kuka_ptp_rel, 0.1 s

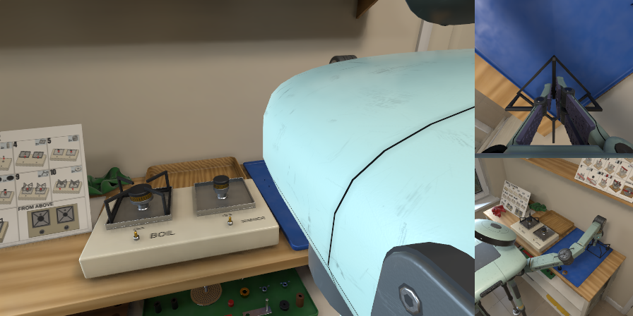R joints 49 108 -78 51 -83 110 -133, 815 -233 135, -1 0 -100, 66 76 0, 6. Torso joints 580. Base. Camera 6 233 443, 91 -13 -39, -15 -99 -4

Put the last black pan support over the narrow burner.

PTP_REL {A1 1.20, A2 0.69, A3 1.37, A4 4.03, A5 1.48, A6 0.62, A7 3.55}
GRIP(0.0)
